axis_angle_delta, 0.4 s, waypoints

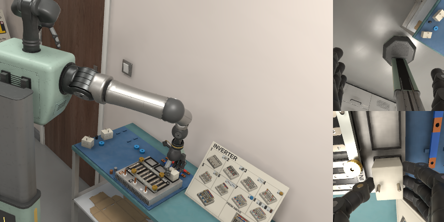R 342 -581 94, -1 0 -100, 90 -43 -1, 37, tips 0 -27 144, 23 27 146, 0 27 146, -23 27 146. L 438 209 547, 0 0 -100, 0 -100 0, 126, tips 0 76 145, 23 -74 147, 0 -74 147, -23 -74 147. Base. Camera -1084 -878 1239, 84 22 -49, 33 -93 14

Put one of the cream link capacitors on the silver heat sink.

right position: 0.0 0.1 -0.2; rotation: 0.19 0.96 0.18 0.2; gripper: 3.9; thumb: 0.0 -0.1 0.0; index: 0.0 0.1 0.0; middle: 0.0 0.1 0.0; ring: 0.0 0.1 0.0
left position: 0.0 0.0 0.0
base: 0.0 0.0 0.0
